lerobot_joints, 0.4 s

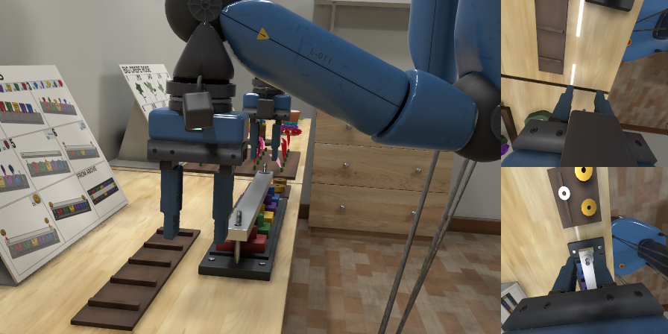R joints 15 -8 120 0 -111 -105, 363 -292 826, 0 0 -100, -100 0 0, 32. L joints 14 -5 119 0 -114 -104, 380 288 840, 0 0 -100, -100 0 0, 42. Torso joints 669. Camera 264 846 1016, 11 -98 -19, -99 -12 5
{"right_j1.pos": 15.3, "right_j2.pos": -8.4, "right_j3.pos": 119.6, "right_j4.pos": 0.3, "right_j5.pos": -111.2, "right_j6.pos": -105.1, "right_grip.pos": 34, "left_j1.pos": 13.5, "left_j2.pos": -5.3, "left_j3.pos": 119.1, "left_j4.pos": 0.0, "left_j5.pos": -113.8, "left_j6.pos": -103.8, "left_grip.pos": 44, "t1.pos": 669.4}

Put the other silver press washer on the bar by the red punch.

{"right_j1.pos": 25.6, "right_j2.pos": -3.9, "right_j3.pos": 113.0, "right_j4.pos": 0.2, "right_j5.pos": -109.1, "right_j6.pos": -115.3, "right_grip.pos": 34, "left_j1.pos": 13.6, "left_j2.pos": -5.3, "left_j3.pos": 119.1, "left_j4.pos": 0.0, "left_j5.pos": -113.8, "left_j6.pos": -103.8, "left_grip.pos": 44, "t1.pos": 669.4}
